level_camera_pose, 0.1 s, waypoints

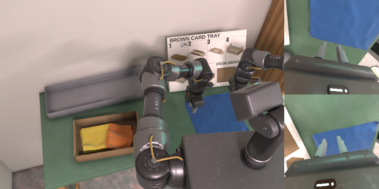R 449 1144 849, 0 100 -1, 26 -1 -97, 33. L 229 1141 790, 0 100 0, 26 0 -97, 33. Base. Camera 1203, -2 79 61, 100 2 0
R612786462500600499526499403033 L557785447500600500526500403033 B500500500

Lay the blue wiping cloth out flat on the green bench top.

R610788472500600500526500403033 L555788457500600501526501403033
